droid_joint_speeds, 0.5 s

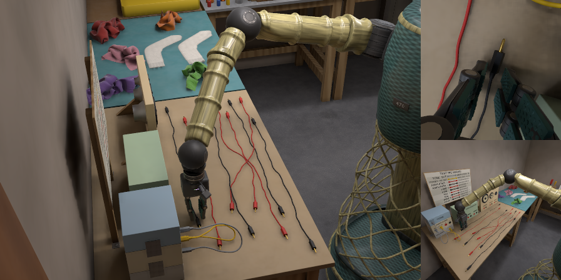R joints 108 25 42 75 -60 -59 -31, 903 -206 33, 0 -1 -100, 91 -41 0, 22. Torso joints 622. Base. Camera 1555 804 1193, -47 -66 -59, -80 60 -3

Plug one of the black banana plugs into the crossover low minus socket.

[-0.04, -0.01, 0.00, -0.02, -0.03, 0.03, 0.01, 0.89, 0.000, 0.000, 0.000, 0.000]
